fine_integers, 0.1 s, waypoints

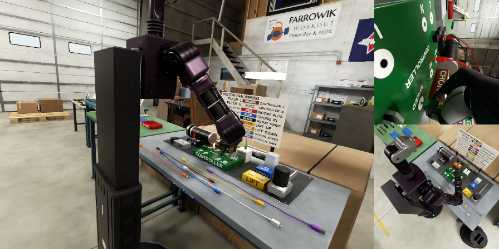R 546 -59 62, 73 -3 -68, 13 98 11, 2, tips 12 29 104, 13 48 105, 6 37 53, -9 36 47, -18 35 43. Base. Camera -333 -679 463, 63 74 -24, 77 -64 8
54590,-5870,6230,2119,23107,575,156,1191,2858,10379,1337,4801,10484,577,3746,5305,-884,3591,4715,-1838,3507,4315,0,0,0

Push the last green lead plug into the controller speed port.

54517,-5984,5216,2103,23156,524,93,1726,4974,9494,1782,2656,9463,574,3750,5301,-902,3616,4703,-1793,3461,4310,0,11,0
